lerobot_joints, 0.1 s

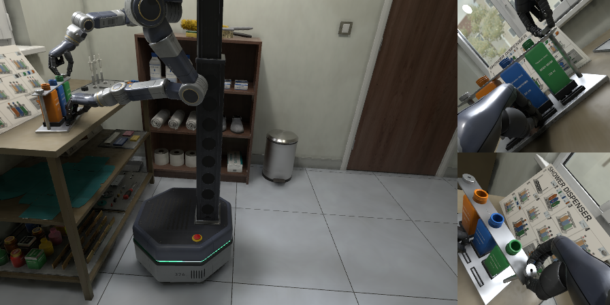R joints 42 82 -97 99 63 -51 31, 519 -86 926, 0 0 -100, 83 55 0, 16, tips 14 31 124, 24 63 125, 6 61 124, -10 41 57, -21 41 52. L joints 29 -28 -44 98 -86 -15 71, 438 51 790, 58 -2 -82, -82 2 -58, 0, tips 12 -48 121, 21 -49 125, 4 -52 127, -12 -47 121, -28 -49 110. Torso joints 578. Base. Camera -144 1173 1199, -5 -89 -45, -100 3 5
{"right_j1.pos": 41.9, "right_j2.pos": 82.3, "right_j3.pos": -96.9, "right_j4.pos": 98.6, "right_j5.pos": 62.9, "right_j6.pos": -51.2, "right_j7.pos": 31.3, "right_grip.pos": 17, "right_thumb_x.pos": 13.8, "right_thumb_y.pos": 31.2, "right_thumb_z.pos": 123.6, "right_index_x.pos": 24.0, "right_index_y.pos": 63.4, "right_index_z.pos": 125.4, "right_middle_x.pos": 6.4, "right_middle_y.pos": 61.5, "right_middle_z.pos": 124.2, "right_ring_x.pos": -9.9, "right_ring_y.pos": 41.0, "right_ring_z.pos": 57.1, "right_little_x.pos": -21.5, "right_little_y.pos": 40.6, "right_little_z.pos": 51.8, "left_j1.pos": 28.8, "left_j2.pos": -28.1, "left_j3.pos": -43.9, "left_j4.pos": 97.9, "left_j5.pos": -86.3, "left_j6.pos": -14.8, "left_j7.pos": 70.8, "left_grip.pos": 0, "left_thumb_x.pos": 11.9, "left_thumb_y.pos": -48.4, "left_thumb_z.pos": 121.5, "left_index_x.pos": 21.3, "left_index_y.pos": -49.1, "left_index_z.pos": 125.3, "left_middle_x.pos": 3.6, "left_middle_y.pos": -52.5, "left_middle_z.pos": 126.8, "left_ring_x.pos": -12.3, "left_ring_y.pos": -46.7, "left_ring_z.pos": 120.7, "left_little_x.pos": -28.0, "left_little_y.pos": -49.3, "left_little_z.pos": 109.5, "t1.pos": 577.5, "forward.pos": 0.0, "left.pos": 0.0, "turn_left.pos": 0.0}

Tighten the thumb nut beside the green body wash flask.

{"right_j1.pos": 36.9, "right_j2.pos": 80.5, "right_j3.pos": -95.9, "right_j4.pos": 101.3, "right_j5.pos": 47.7, "right_j6.pos": -65.5, "right_j7.pos": 60.7, "right_grip.pos": 1, "right_thumb_x.pos": 17.9, "right_thumb_y.pos": 52.3, "right_thumb_z.pos": 116.5, "right_index_x.pos": 21.8, "right_index_y.pos": 50.7, "right_index_z.pos": 121.3, "right_middle_x.pos": 6.2, "right_middle_y.pos": 53.7, "right_middle_z.pos": 121.1, "right_ring_x.pos": -10.4, "right_ring_y.pos": 41.5, "right_ring_z.pos": 56.8, "right_little_x.pos": -21.3, "right_little_y.pos": 41.1, "right_little_z.pos": 51.4, "left_j1.pos": 28.9, "left_j2.pos": -28.0, "left_j3.pos": -43.9, "left_j4.pos": 97.5, "left_j5.pos": -86.0, "left_j6.pos": -14.8, "left_j7.pos": 70.7, "left_grip.pos": 0, "left_thumb_x.pos": 15.5, "left_thumb_y.pos": -47.1, "left_thumb_z.pos": 122.3, "left_index_x.pos": 20.9, "left_index_y.pos": -43.4, "left_index_z.pos": 123.7, "left_middle_x.pos": 4.0, "left_middle_y.pos": -46.9, "left_middle_z.pos": 124.2, "left_ring_x.pos": -12.3, "left_ring_y.pos": -46.8, "left_ring_z.pos": 120.7, "left_little_x.pos": -28.0, "left_little_y.pos": -49.2, "left_little_z.pos": 109.5, "t1.pos": 577.2, "forward.pos": 0.0, "left.pos": -0.1, "turn_left.pos": 0.0}
